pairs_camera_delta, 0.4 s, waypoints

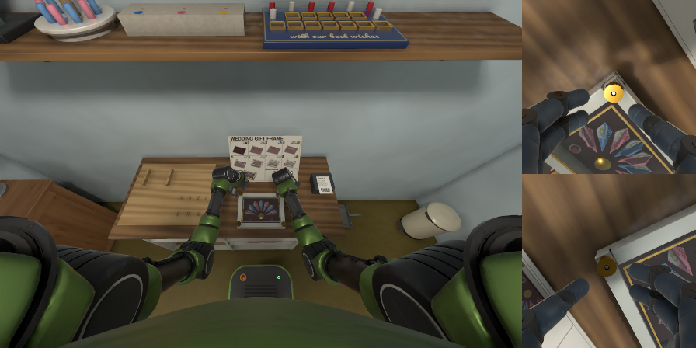R 117 91 982, 0 58 82, -34 77 -54, 38, tips 0 -28 145, 12 27 147, -12 27 147. L -120 92 979, -2 57 82, 70 -57 42, 37, tips 0 28 146, 12 -27 147, -12 -26 146. Base. Head 0 57. Camera 1786, 0 -53 -85

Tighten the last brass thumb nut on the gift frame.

R: position x=+0 y=-1 z=+0 rotation rx=+0.9 ry=-12.5 rz=-19.3 grip=+1 thumb thumb_x=+0 thumb_y=+0 thumb_z=+0 index index_x=+0 index_y=+0 index_z=+0 middle middle_x=+0 middle_y=+0 middle_z=+0 | L: position x=+0 y=-2 z=+1 rotation rx=+1.0 ry=-12.5 rz=-19.3 grip=+1 thumb thumb_x=+0 thumb_y=+0 thumb_z=+0 index index_x=+0 index_y=+0 index_z=+0 middle middle_x=+0 middle_y=+0 middle_z=+0 | base forward=+0 left=+0 turn_left=+0.0
